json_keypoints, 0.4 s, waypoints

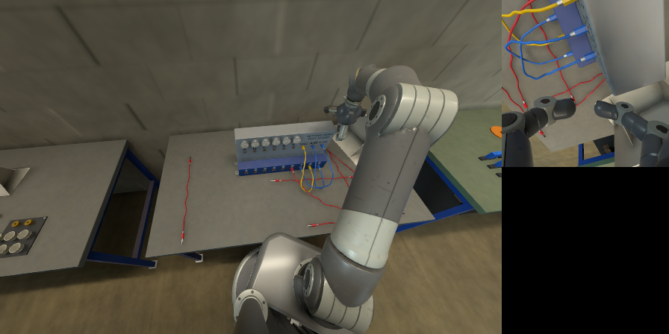R 735 23 1091, 6 -10 -99, 99 11 5, 23, tips 0 -24 158, 30 125 157, 0 22 160, -30 125 157. Base. Head 24 56. Camera 5 185 1698, 51 22 -83, 40 -92 0
{"arm": {"points": [727.6, 35.1, 1209.6, 714.1, 20.4, 1089.4, 756.6, 25.1, 1091.7], "thumb": [0.0, -24.4, 157.8], "index": [30.3, 125.1, 156.5], "middle": [0.0, 21.7, 159.8], "ring": [-30.3, 124.6, 156.6]}, "base": [0.0, 0.0, 0.000], "head": [0.412, 0.986]}

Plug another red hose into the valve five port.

{"arm": {"points": [719.1, 156.8, 1225.9, 714.9, 135.6, 1105.9, 750.6, 159.3, 1108.2], "thumb": [0.0, -24.3, 157.7], "index": [30.3, 124.8, 156.0], "middle": [0.0, 21.7, 159.7]}}
